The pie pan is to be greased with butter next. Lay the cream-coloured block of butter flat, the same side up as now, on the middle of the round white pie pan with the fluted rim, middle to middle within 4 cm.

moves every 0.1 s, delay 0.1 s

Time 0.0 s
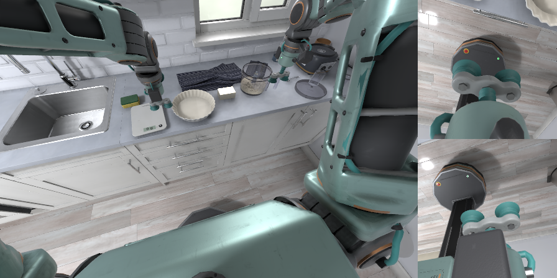C557 R563578367499600500596501528040e541497297 L457590343500600500596500527040e435503275

hold
R496502506
R491506514501500500500
R485512525502500500500 L500500500
R479516535503501501500
R475519541504501501500
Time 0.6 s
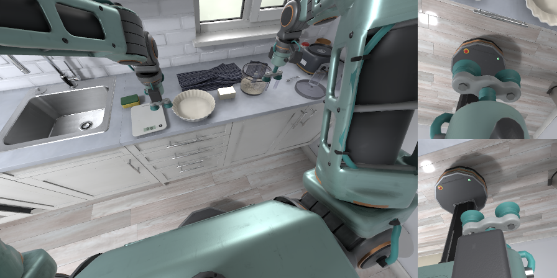C556 R558582374499600502596500528040e541499302 L457590343500600500596500527040e435503275

R474521543504501501500
R474523543504501501500
R474524543505501501500
R474526542505500501500
R474528541505500501500
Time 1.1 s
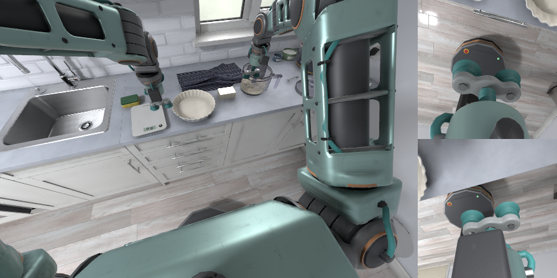C557 R544593396498600508597500526040e542512317 L457590343500600500596500527040e435503275

R475531540505501501500
R476533539505501501500
R478537536504501501500
R480540533504501501500
R483541529505501501500
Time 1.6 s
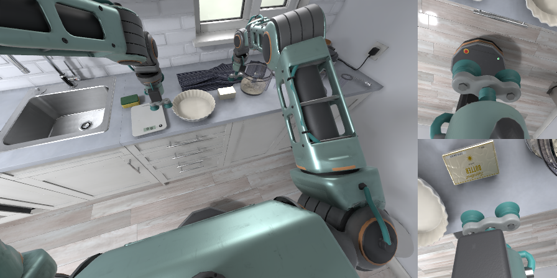C557 R532611416497599514597500524040e542533332 L457590343500600500596500527040e435503275

R486541523505500501500
R490536515504500501500
R494528509
R497516505502500500500
R499507502
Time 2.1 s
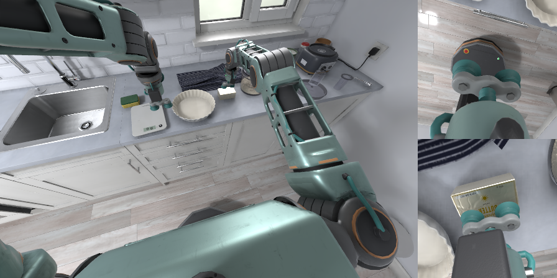C557 R526629426495598519597500524040e542554339 L457590343500600500596500527040e435503275

hold
hold
R500500499
R499504498
R499509498
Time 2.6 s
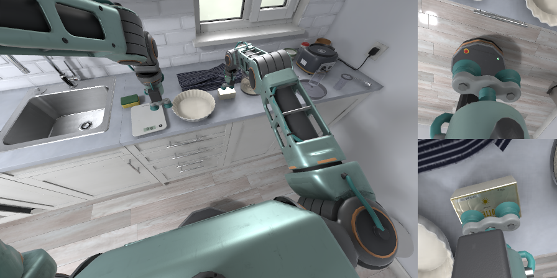C557 R526630426496598520597500524040e541556340 L457590343500600500596500527040e435503275

R499512498501500501500
R499512498
R499509500
R499507503
R499506504
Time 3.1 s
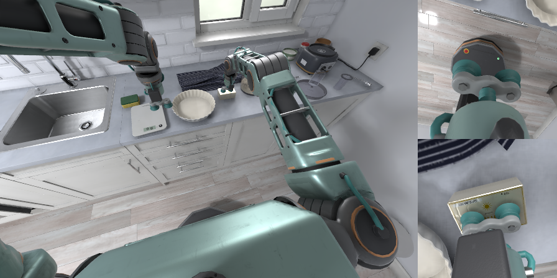C557 R525635426495598521597500524040e541559340 L457590343500600500596500527040e435503275

R499507503
R500505502
hold
hold
R500502501500500500460
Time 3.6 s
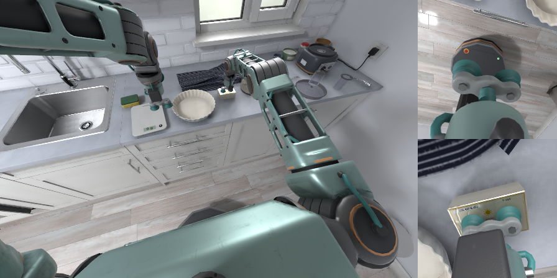C556 R525637427495598521597500524040e541561341 L457590343500600500596500527040e435503275

hold
hold
hold
hold
hold
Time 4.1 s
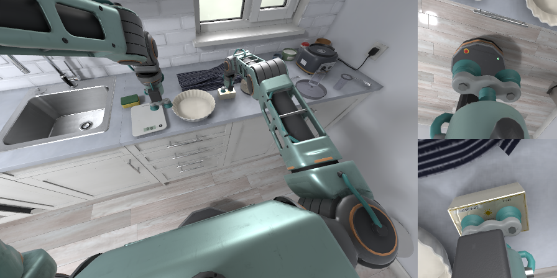C556 R525637427495598521597500524000e541561341 L457590343500600500596500527040e435503275

hold
hold
R500496500500500500500
R499488499
R494476498
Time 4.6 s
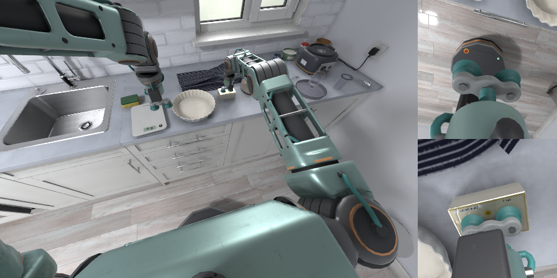C557 R525636426495598519597500524000e541562341 L457590343500600500596500527040e435503275

R488468494
R478465489501500500500
R469469484
R462477480
R459485478500500500500
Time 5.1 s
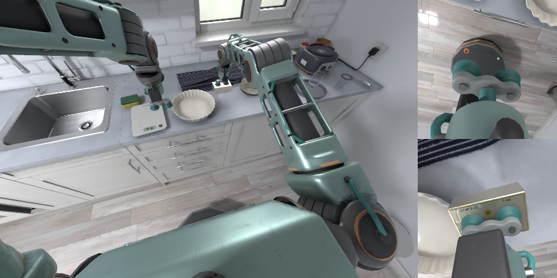C557 R512620420495598519597500524000e533546335 L457590343500600500596500527040e435503275

R457492477
R457497477
R457502477
R457505477501500501500
R460507479
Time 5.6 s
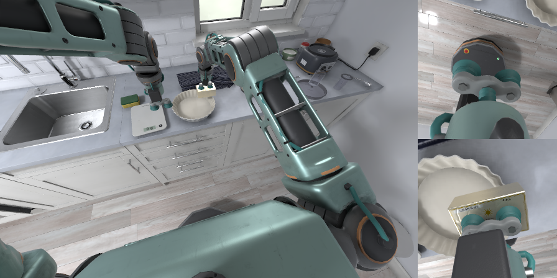C557 R492619408495598518597500524000e522541329 L457590343500600500596500527040e435503275

R465508482
R474507486
R481506489
R491503495501500501500
R497501498
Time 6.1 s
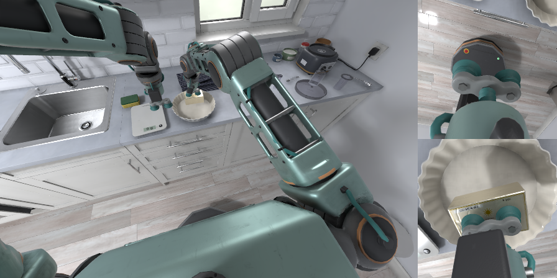C557 R477623400495598518597501524000e513541324 L457590343500600500596500527040e435503275

hold
hold
R499504500
R499511500
R499516500502500500500
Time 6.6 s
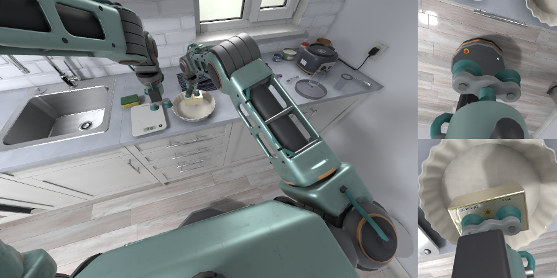C557 R477625400495598518597501524000e513542324 L457590343500600500596500527040e435503275

R499518500
R500517500
R500513500
R500510500
R500507500
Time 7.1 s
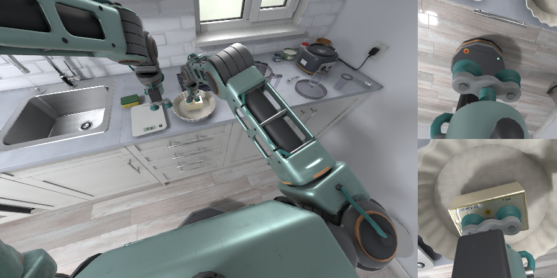C557 R477634400495598518597501524000e512547325 L457590343500600500596500527040e435503275

hold
hold
R500501500
hold
R500502500499500500530
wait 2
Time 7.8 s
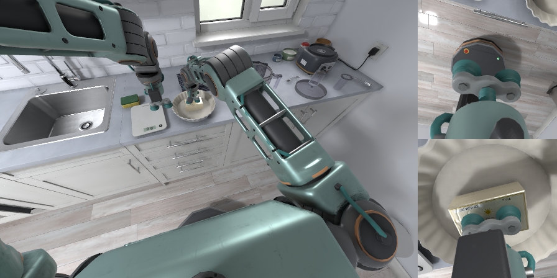C556 R477635400495598518597500524000e511548326 L457590343500600500596500527040e435503275

R500502500
hold
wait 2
R500499500
R500496500
R501489500
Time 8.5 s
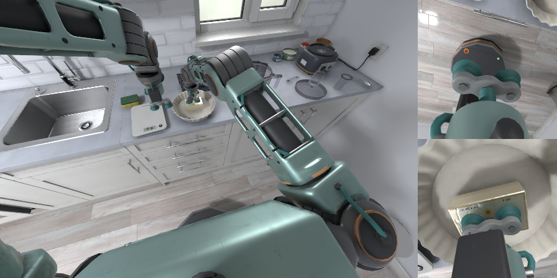C557 R477634400495598518597500524040e511548326 L457590343500600500596500527040e435503275

R502481498e498487493
R504470493
R506462487
R510459480
R514460475e507455477
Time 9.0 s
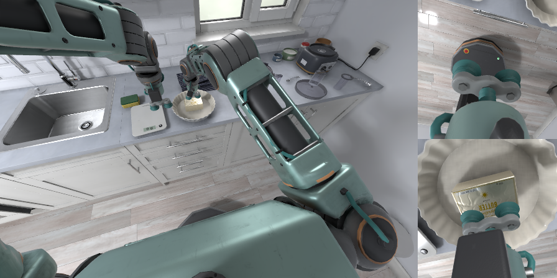C557 R479620396495598519597500524040e511534319 L457590343500600499596500527040e435503275

R515465474e513456478
R514471475e516462480
R511479479e514471484
R508486484
R504493491
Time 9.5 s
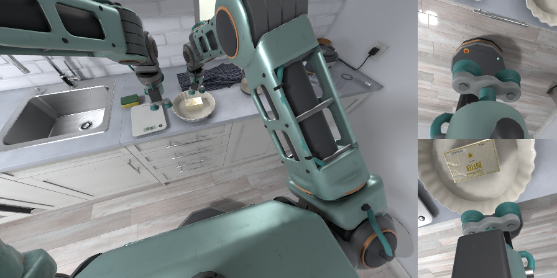C557 R485606385495598519597501524040e517517310 L457590343500600499596500527040e435503275

hold
hold
hold
hold
hold
